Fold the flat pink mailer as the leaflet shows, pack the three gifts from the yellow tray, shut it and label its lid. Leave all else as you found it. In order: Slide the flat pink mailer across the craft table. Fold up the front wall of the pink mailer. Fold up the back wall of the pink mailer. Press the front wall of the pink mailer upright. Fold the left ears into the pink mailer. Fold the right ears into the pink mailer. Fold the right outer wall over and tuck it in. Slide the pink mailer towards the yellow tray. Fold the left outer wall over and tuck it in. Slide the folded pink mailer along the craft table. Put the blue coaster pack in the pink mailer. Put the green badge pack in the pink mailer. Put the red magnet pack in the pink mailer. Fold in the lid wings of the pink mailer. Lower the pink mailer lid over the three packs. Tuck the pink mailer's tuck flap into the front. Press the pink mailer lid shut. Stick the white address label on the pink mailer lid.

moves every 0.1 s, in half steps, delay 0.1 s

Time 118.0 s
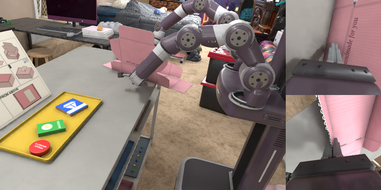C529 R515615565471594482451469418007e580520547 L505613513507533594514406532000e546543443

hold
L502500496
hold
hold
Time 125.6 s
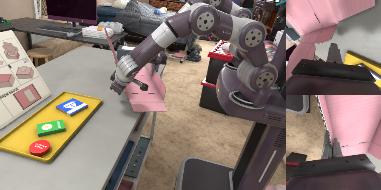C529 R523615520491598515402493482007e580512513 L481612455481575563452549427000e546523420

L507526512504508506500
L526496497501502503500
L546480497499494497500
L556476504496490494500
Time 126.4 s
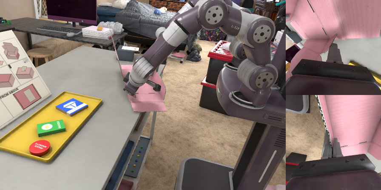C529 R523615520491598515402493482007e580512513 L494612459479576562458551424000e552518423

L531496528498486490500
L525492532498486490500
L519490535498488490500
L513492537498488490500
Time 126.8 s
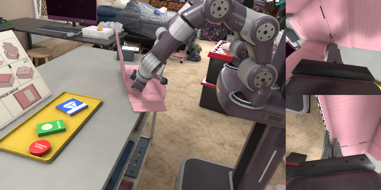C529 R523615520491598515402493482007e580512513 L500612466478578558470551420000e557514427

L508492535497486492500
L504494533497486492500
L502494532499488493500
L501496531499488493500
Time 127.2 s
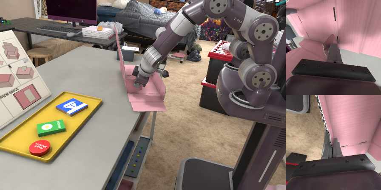C529 R523615520491598515402493482007e580512513 L501611473478581554483551416000e559512432

L496498527498490495500
L493502523498490495500
L492502521500490496500
L491502518500492496500
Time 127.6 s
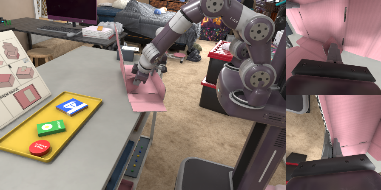C529 R523615520490598515402493482007e580512513 L500611479477583551492550414000e558511436

L491500514499494497500
L492500512499494497500
hold
hold
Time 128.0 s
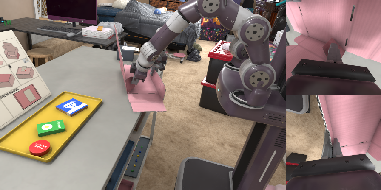C529 R523615520490598515402493482007e580512513 L498611482477584549498550413000e557512439

L502498501
hold
hold
hold
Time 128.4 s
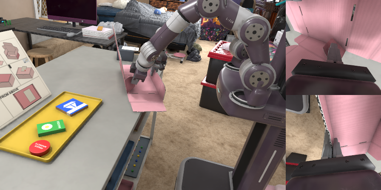C529 R523615520490598515402493482007e580512513 L498611482477584549498550413000e557512439

L502506505500496500500
L504512511501490498500
L498508514499488497500
L489502515498488499500
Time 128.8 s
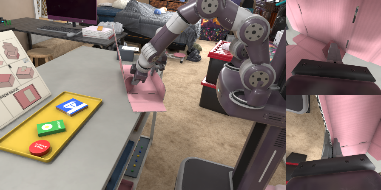C529 R523615520490598515402493482007e580512513 L498613483476584548503550414000e557513440

L483498512500486500500
L484498510501488498500
L488496506
L497498501502498501500
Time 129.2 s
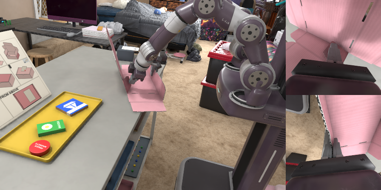C529 R523615520490598515402493482007e580512513 L494613486473585545511550414000e555514442

hold
hold
hold
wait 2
L501500498
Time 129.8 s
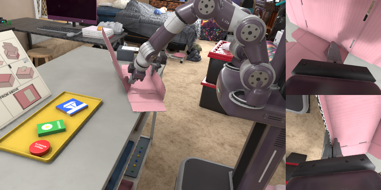C529 R523615520490598515402493482007e580512513 L494613486472584546511550414000e555514442

hold
hold
hold
L490498502501496498500
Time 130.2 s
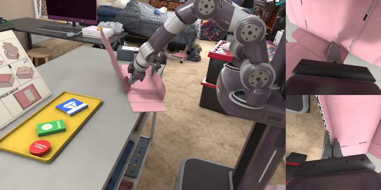C529 R523615521490598515402493482007e580512513 L494613485472584546511550414000e555514442

L478498500503492499500
L477500502
L488502503
L494500504
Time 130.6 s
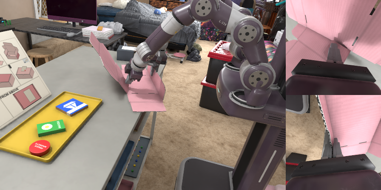C529 R523615520490598515402493482007e580512513 L490614486471584546515551415000e553516442

hold
hold
hold
L517490493503500499500
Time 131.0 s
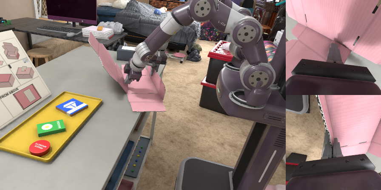C529 R523615520490598515402493483007e580512513 L489614486471584546514551415000e552516443

L532482484504502497500
L536480475504504495500
L535482468505504494500
L527484462508504493500
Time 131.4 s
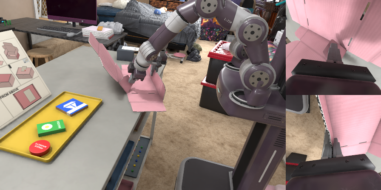C529 R523615521490598515402493482007e580512513 L495610482474583549514554417000e556513440

L520488458508504493500
L513492458505504494500
L504492460505506494500
L497492459505506494500
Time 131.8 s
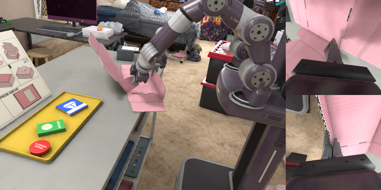C529 R523615521490598515402493482007e580512513 L499608473479582554514557419000e558510433

L501494461503504495500
L532486471493504492500
L569476482483504490500
L586470486479504488500
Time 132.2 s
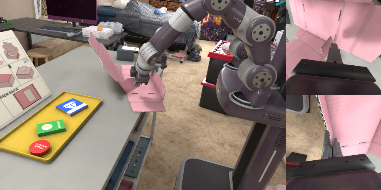C529 R523615520491598515402494482007e580512513 L503606465485584553514555418000e558509429

L588470487479504488500
L580480494486504491500
L573492504
L573496506
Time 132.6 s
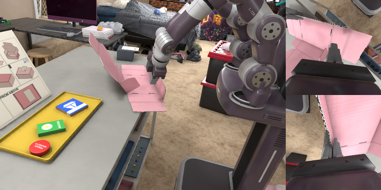C529 R523615520490598515402493482007e580512513 L521601463492590543516544412000e571499430

L574500507
L572512512
L565526517
L544546519
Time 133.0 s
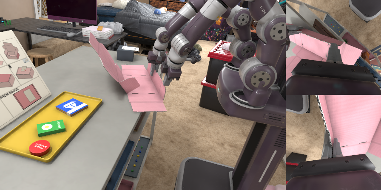C529 R523615520490598515402493482007e580512513 L536603465492590543516544412000e580496430

L521556517500500500500
L496536503
L479508488502500501500
L470496484506500501500
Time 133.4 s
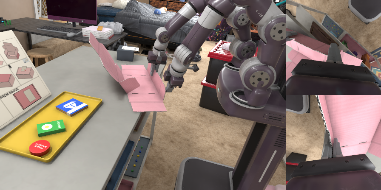C529 R523615520491598515402493482007e580512513 L538612467492590543515544412000e578500432

L468496487509502500500
L465498494510502498500
L461498499512502499500
L458498504511500501500
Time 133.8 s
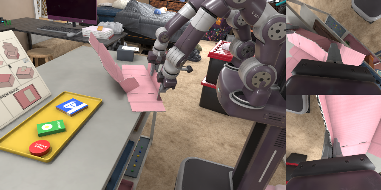C529 R523615520490598515402493483007e580512513 L531611465494587550515550415000e572503430

L457498511511500501500
L461498521511502501500
L466498530513502502500
L471498537513500502500
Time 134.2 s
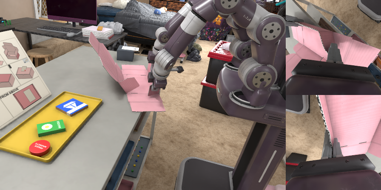C529 R523615520491598515402493483007e580512513 L521611469495582557514557419000e565507429

L479500539512500499500
L485500537512502499500
L490498535513502502500
L494498535513500502500
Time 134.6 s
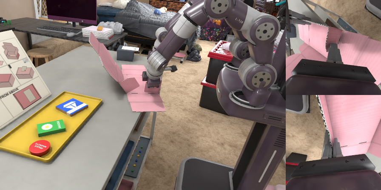C529 R523615521491598515402493483007e580512513 L517612477497577564513564424000e560512432

L502498534513502502500
L509500533513502500500
L512500530512502499500
L514500527511502501500
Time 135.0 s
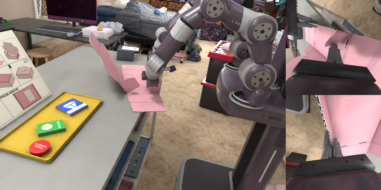C529 R523615521491598515402493482007e580512513 L517612484498570571512571431000e558515434

L517500524511500501500
Re497504501 L518500522509500500500e496502509
L517500519506502501500
L515500514504502500500
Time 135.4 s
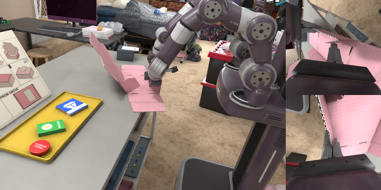C529 R523615521491598515402493482007e580512513 L520612489498565576512576436000e558516436

L515500511
hold
hold
L503498499
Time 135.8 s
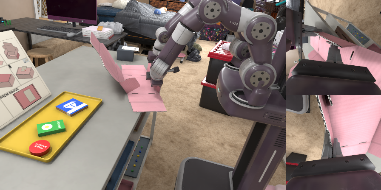C529 R523615521491598515402493482007e580512513 L522612491499564577511576437000e558516437

hold
L501498498
L490496489493502506500
L479494474486502511500
L478490463479504512500
L482484454473506514500
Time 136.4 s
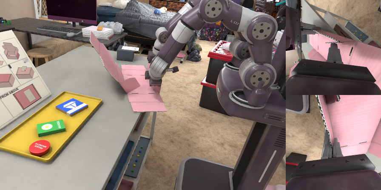C529 R523615521491598515402493482007e580512513 L520612489497568573508573433000e559515436

L492482452471508515500
L503484453472508513500
L511482454472508511500
L514478456475510510514
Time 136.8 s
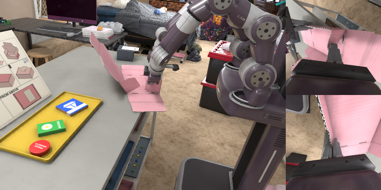C529 R523615520491598515402493482007e580512513 L518609478492581559497559419000e564508434

L505470462482520509507
L493462468489530508510
L487460472492534507500
L488462474492536507506
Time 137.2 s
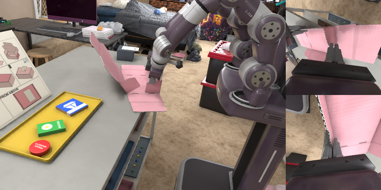C529 R523615520490598515402493482007e580512513 L518602469493587549481547414010e569502431

L493478483492536507500
R503498499498502499500 L496496494492534507506
R511498496498510499500 L499502497492532507500
R520500494500520500500 L499502497492532507507
